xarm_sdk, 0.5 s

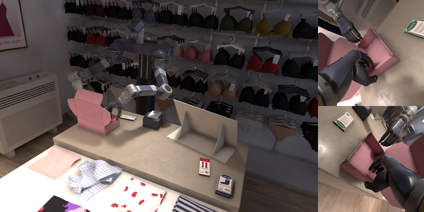R 613 -108 103, 26 -1 -97, 3 100 0, 38, tips 15 20 124, 21 73 125, 4 73 125, -12 74 122, -28 76 109. L 614 142 106, 26 -1 -97, 4 100 0, 38, tips 15 -21 125, 21 -73 125, 4 -74 125, -13 -74 122, -28 -76 109. Base. Camera 1716 939 820, -84 -36 -41, -42 90 7
right.set_servo_cartesian([613.4, -107.9, 103.4, -179.8, 14.9, 178.3])
right.set_gripper_position(336)
right.move_thumb(14.8, 20.4, 124.3)
right.move_index(21.0, 73.3, 125.2)
right.move_middle(4.1, 73.3, 125.1)
right.move_ring(-12.2, 73.6, 121.9)
right.move_little(-27.6, 76.0, 109.3)
left.set_servo_cartesian([614.0, 141.7, 106.2, -180.0, 15.0, 177.7])
left.set_gripper_position(335)
left.move_thumb(15.2, -20.6, 124.5)
left.move_index(21.1, -73.1, 125.3)
left.move_middle(3.6, -73.7, 125.2)
left.move_ring(-12.5, -74.1, 122.0)
left.move_little(-27.7, -76.3, 109.4)
base.move(0.0, 0.0, 0.0)

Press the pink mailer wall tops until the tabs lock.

right.set_servo_cartesian([605.5, -123.5, 102.3, -179.9, 12.0, 177.8])
right.set_gripper_position(371)
right.move_thumb(14.9, 18.0, 124.3)
right.move_index(21.0, 75.0, 125.2)
right.move_middle(4.1, 74.9, 125.0)
right.move_ring(-12.2, 75.3, 121.9)
right.move_little(-27.5, 77.5, 109.3)
left.set_servo_cartesian([614.8, 160.8, 103.0, -180.0, 12.1, 177.7])
left.set_gripper_position(369)
left.move_thumb(15.2, -18.2, 124.4)
left.move_index(21.1, -74.8, 125.6)
left.move_middle(3.6, -74.9, 125.3)
left.move_ring(-12.5, -75.2, 121.9)
left.move_little(-27.4, -78.1, 109.4)
